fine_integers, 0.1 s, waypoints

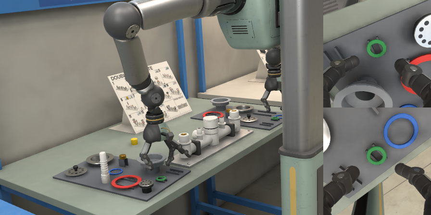R 219 -407 69, 0 0 -100, -63 -78 0, 46, tips 0 -32 145, 23 103 129, 0 31 147, -23 101 130. L 232 378 74, 0 0 -100, 36 93 0, 45, tips 0 32 145, 23 -103 129, 0 -31 147, -23 -103 129. Base. Camera -762 1426 641, 65 -71 -25, -75 -66 -9
21895,-40697,6897,-29596,10440,-33,4579,0,-3249,14501,2303,10261,12894,0,3100,14680,-2303,10121,13047,23232,37786,7374,-5806,-30832,37,4544,0,3232,14465,2303,-10266,12885,0,-3082,14683,-2303,-10284,12861,0,0,0

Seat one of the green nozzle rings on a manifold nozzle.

21922,-40808,5913,-29549,10647,7,4640,0,-3268,14577,2303,10244,12916,0,3084,14697,-2303,10363,12810,23241,37800,6239,-5856,-30844,54,4496,0,3251,14507,2303,-10273,12877,0,-3116,14689,-2303,-10289,12854,-59,-3,-1
